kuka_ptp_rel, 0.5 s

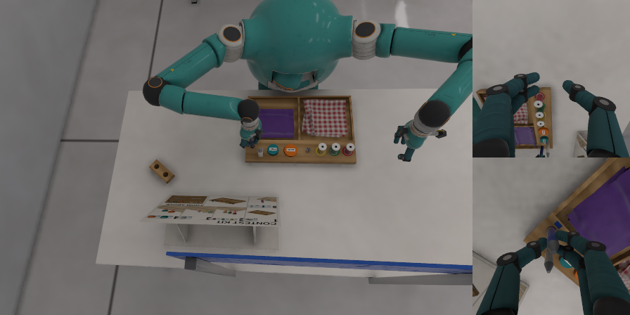R joints 116 74 -77 132 -80 85 124, 383 -155 76, 0 0 -100, -77 64 0, 7, tips 0 -13 145, 12 14 147, -12 8 147. L joints 118 98 -72 111 -71 97 38, 451 341 174, 0 0 -100, 100 -8 0, 36, tips 0 27 146, 12 -26 147, -12 -27 146. Torso joints 370. Base. Camera 884 -85 1216, -35 -10 -93, -5 99 -9

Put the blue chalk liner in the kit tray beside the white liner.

R: PTP_REL {A1 -0.72, A2 -0.26, A3 -0.36, A4 0.13, A5 -1.00, A6 -0.45, A7 0.22}
R: GRIP(0.0)
L: GRIP(36.5)
